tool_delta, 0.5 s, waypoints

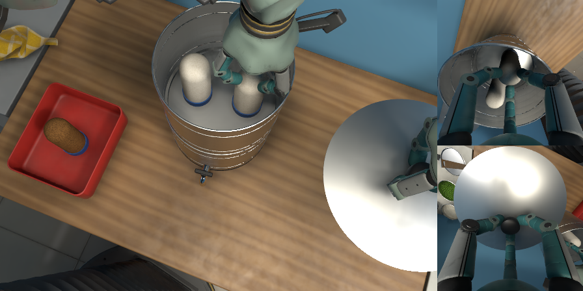R 237 433 77, 0 100 0, -84 0 54, 22, tips 0 -20 146, 17 12 146, -14 9 146. L 55 521 244, 0 100 0, 66 0 -75, 30, tips 0 22 146, 21 -12 146, -20 -12 147. Camera 797, 1 97 25, 100 -1 0

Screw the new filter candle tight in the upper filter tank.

R500500499500500500485t498520489i473485483m526487483 L499500502500499578485t500496498i491505496m509501498
